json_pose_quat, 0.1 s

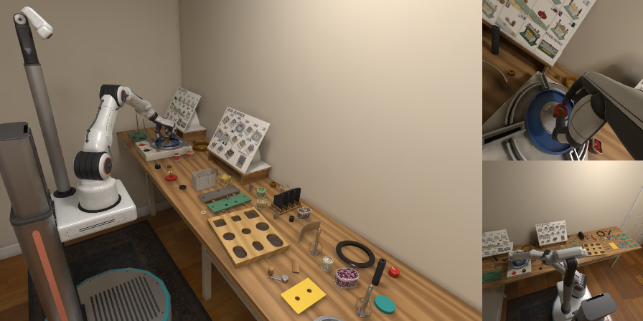R 587 568 85, 8 3 -100, 100 -2 8, 18, tips 24 39 154, 25 92 157, 9 64 89, -14 61 80, -31 60 72. Base. Camera -34 -1156 748, 54 73 -41, 82 -57 5
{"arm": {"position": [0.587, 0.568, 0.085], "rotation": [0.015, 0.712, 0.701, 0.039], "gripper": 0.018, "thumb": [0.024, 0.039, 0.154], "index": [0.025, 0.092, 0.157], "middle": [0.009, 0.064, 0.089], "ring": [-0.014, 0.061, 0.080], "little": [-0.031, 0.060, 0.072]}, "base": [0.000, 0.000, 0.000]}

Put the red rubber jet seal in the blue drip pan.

{"arm": {"position": [0.586, 0.569, 0.079], "rotation": [0.014, 0.712, 0.701, 0.043], "gripper": 0.002, "thumb": [0.024, 0.043, 0.153], "index": [0.025, 0.087, 0.155], "ring": [-0.014, 0.061, 0.079]}}
